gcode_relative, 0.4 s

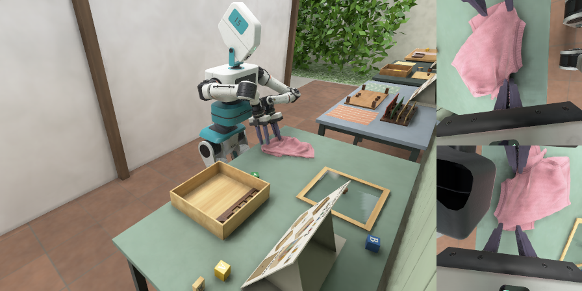R 322 -29 58, 32 1 -95, 95 3 32, 36. L 327 134 24, 42 3 -91, -90 -5 -42, 3. Base. Camera 1051 -1226 801, -60 64 -48, 74 67 -3

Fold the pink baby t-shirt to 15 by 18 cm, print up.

T1 G91 G1 X54.1 Y-4.2 Z10.7 A-0.3 B9.4 C2.4 S35.8
T2 G91 G1 X0.0 Y0.0 Z0.0 A0.0 B0.0 C0.0 S1.3
